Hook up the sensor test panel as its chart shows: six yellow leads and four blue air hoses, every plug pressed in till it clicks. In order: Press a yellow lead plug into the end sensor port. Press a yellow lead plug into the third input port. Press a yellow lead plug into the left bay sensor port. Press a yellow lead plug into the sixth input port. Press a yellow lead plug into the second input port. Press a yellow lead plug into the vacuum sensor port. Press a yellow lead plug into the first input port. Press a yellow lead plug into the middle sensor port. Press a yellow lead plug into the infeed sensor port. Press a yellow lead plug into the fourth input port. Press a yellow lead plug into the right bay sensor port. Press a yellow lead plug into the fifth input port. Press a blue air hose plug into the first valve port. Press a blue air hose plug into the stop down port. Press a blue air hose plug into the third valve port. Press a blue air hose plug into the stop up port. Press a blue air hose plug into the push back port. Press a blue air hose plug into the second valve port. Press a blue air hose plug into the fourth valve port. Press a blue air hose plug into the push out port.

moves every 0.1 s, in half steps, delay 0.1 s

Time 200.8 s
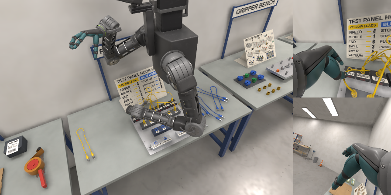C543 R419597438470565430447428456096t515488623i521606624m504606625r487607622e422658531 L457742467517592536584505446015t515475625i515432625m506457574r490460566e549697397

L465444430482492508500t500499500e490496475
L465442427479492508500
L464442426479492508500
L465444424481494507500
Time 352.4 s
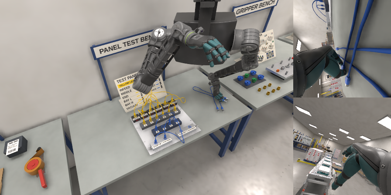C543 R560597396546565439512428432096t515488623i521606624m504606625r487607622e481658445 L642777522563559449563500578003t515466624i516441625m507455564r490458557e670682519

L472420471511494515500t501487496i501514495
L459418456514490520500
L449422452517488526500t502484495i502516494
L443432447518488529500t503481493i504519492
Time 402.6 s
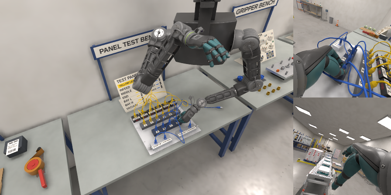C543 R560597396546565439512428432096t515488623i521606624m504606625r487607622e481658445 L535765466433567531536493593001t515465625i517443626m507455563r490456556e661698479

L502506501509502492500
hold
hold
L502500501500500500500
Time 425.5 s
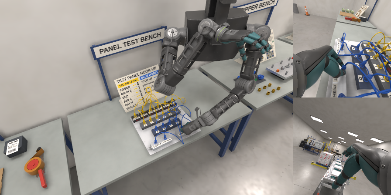C543 R598597404556565448523428435096t515488623i521606624m504606625r487607622e511658438 L540760441469576558576483563002t511466624i516443626m507454562r490456555e648700476

L497510500
L499512502
L500512500
L501510498
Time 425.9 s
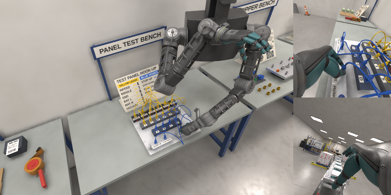C543 R598597404556565448523428435096t515488623i521606624m504606625r487607622e511658438 L539762441469576558576483563002t511466624i516443626m507454562r490456555e646700475

hold
Lt505479493i504522491r500501500
Lt505475491i504525489
Lt506470487i506530485
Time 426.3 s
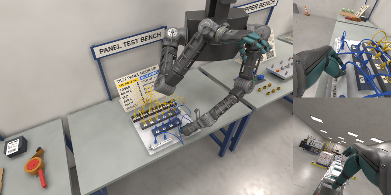C543 R598597404556565448523428435096t515488623i521606624m504606625r487607622e511658438 L539763440469576558576483563003t512466624i516443626m507454562r490456555e646700475

L503504503499500502500t507465484i507533482
L503504503499500504500t508462482i507536479
L506504502498500506500
L507506504495498509500
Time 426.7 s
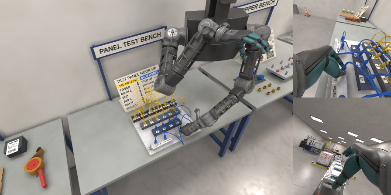C543 R598597404556565448523428435096t515488623i521606624m504606625r487607622e511658438 L539763441468575557576485563002t512466624i516444626m507454562r490457555e646700476

L509510505495498509500
L510514504496500507500
L513518503496502507500
L516524506496500507500
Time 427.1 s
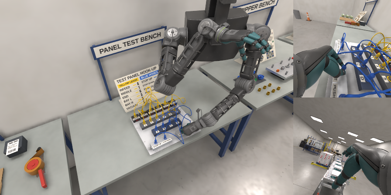C543 R598597404556565448523428435096t515488623i521606624m504606625r487607622e511658438 L540764441462575554576492564002t511466624i516444626m507454562r490457555e649701478

L515530508496500505500
L515534508
L513534509
L512526508
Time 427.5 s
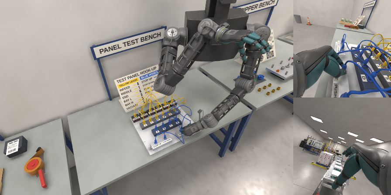C543 R597597404556565448523428435096t515488623i521606624m504606625r487607622e511658438 L541765440458574552577498564002t515466625i517444626m507454562r490457555e650701479

L506516505504500490500
L500508503506500484500
L500508503505500488500
L502508504
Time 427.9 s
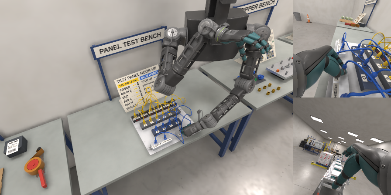C543 R598597404556565448523428435096t515488623i521606624m504606625r487607622e511658438 L540766440462575554576493564002t515466625i517444626m507454562r490457555e648701478

hold
hold
L500500500500500500500
hold
hold
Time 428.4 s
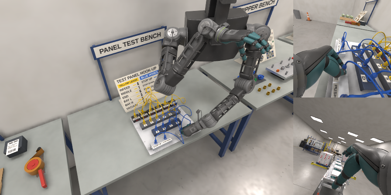C543 R598597404556565448523428435096t515488623i521606624m504606625r487607622e511658438 L540765440462575555576491564002t514466625i516444626m507454562r490457555e648700477

hold
L500500500
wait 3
Li507536480m500501500r500500501
L503504503t504474489i505525488m500500502r500501503
L505506504501502498500t502494497i501504497m500502506r500502507
Lt501506499i499491499m500501507r500501507
Lt501508500i499489499r500501506
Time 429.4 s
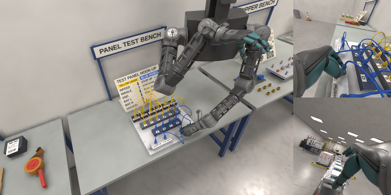C543 R598597404556565448523428435096t515488623i521606624m504606625r487607622e511658438 L540766441463575555576491564003t514467624i516442626m507456567r490459560e648700477

Lt501509501i499489500r500501504
L499500502t500504500i499495500m499500502r500501503
Lt500501500i500500501
L501496498t500499500i500502500m500500502
